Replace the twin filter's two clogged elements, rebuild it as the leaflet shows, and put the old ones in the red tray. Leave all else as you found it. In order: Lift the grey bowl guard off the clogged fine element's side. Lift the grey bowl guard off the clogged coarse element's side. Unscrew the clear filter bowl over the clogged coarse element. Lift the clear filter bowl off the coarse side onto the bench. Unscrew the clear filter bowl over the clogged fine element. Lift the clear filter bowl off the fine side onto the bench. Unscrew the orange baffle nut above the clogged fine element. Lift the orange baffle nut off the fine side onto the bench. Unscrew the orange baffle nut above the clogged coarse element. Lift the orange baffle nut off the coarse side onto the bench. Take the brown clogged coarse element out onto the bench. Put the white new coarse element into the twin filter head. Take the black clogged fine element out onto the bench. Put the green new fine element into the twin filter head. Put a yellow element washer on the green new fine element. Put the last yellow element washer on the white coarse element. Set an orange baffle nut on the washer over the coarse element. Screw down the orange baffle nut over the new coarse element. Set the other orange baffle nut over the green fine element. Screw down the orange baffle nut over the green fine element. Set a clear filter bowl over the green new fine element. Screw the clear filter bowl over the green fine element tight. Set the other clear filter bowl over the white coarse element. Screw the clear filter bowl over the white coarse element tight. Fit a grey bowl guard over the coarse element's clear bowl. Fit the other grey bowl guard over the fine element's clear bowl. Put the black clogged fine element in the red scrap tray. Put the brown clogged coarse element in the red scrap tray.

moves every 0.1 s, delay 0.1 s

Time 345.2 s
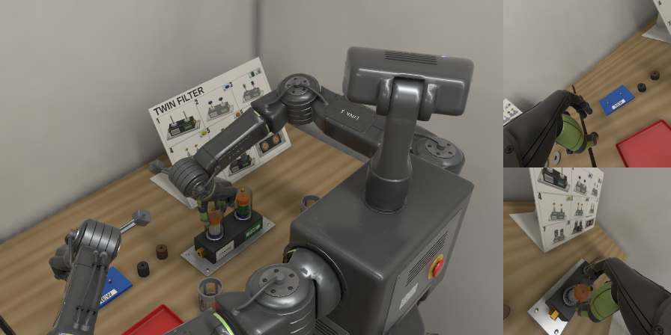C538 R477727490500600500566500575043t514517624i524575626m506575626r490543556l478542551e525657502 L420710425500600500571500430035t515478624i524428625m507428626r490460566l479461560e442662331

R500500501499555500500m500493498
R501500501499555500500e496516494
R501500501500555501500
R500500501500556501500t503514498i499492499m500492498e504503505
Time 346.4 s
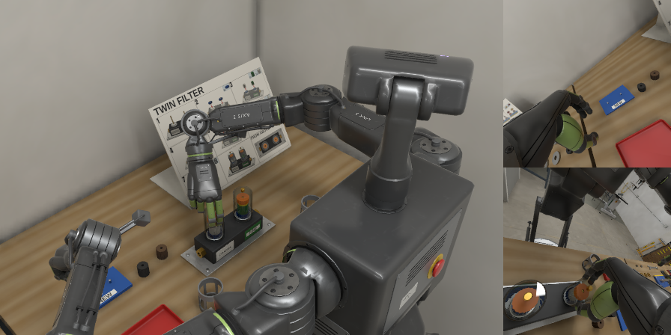C538 R477727490501600501489501401042t516518624i524576625m506575625r490543556l478542551e549668522 L420710425500600500571500430035t515478624i524428625m507428626r490460566l479461560e442662331

R502499501499546502500
R501499501498525501500
R501499500
hold
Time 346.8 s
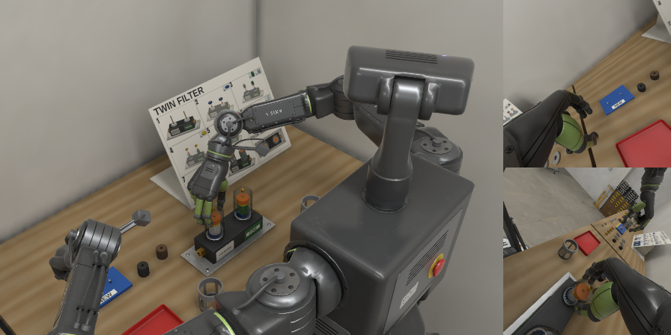C538 R477727490501600500449500414042t515518624i524576625m506575625r490543556l478542551e560666526 L420710425500600500571500430035t515478624i524428625m507428626r490460566l479461560e442662331

R501499500500500501500
R501499500500499501500t501508499i499495500m500496499
R502499500500498500500t500501500i500499500m500499500
R502499500500495500500t500498500i500502500m500502500
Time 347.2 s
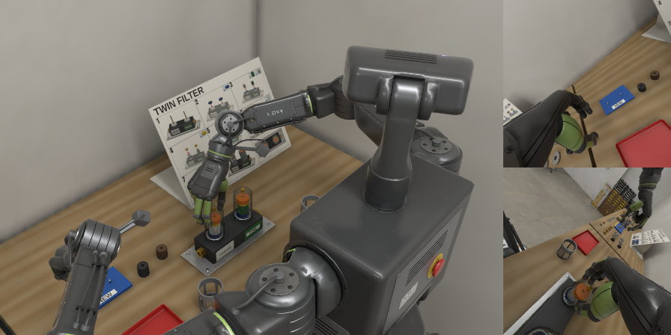C538 R477727490500600500450500413043t516517625i524576626m506575626r490543556l478542551e560666526 L420710425500600500571500430035t515478624i524428625m507428626r490460566l479461560e442662331

R501499500500489500500t500496500i500504500m500504500
R502499500500477500500t499494500i500506500m500507500r500499502l500499501
R502500500500462500500i500505500m500506500r500498504l501498503
R501499500500451500500t500498500i500502500r500496505l501498506
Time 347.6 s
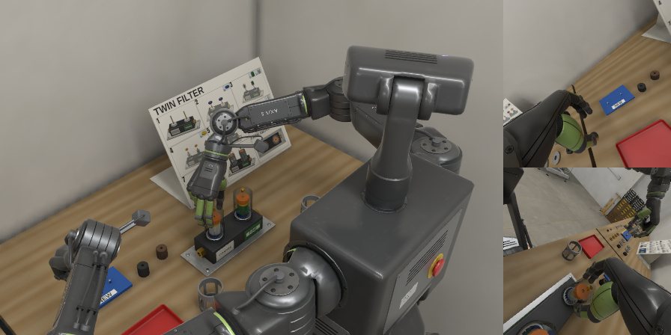C538 R477727491500600500474500404054t515512625i524581626m506581626r490543557l478541552e552668523 L420710425500600500571500430035t515478624i524428625m507428626r490460566l479461560e442662331

R501499499500448500500m500501500r500499506l500500504
R501499499500447500500r500500504l500499502
R502499500501447500500r500501503l500500502
R502498500501446500500r500500502
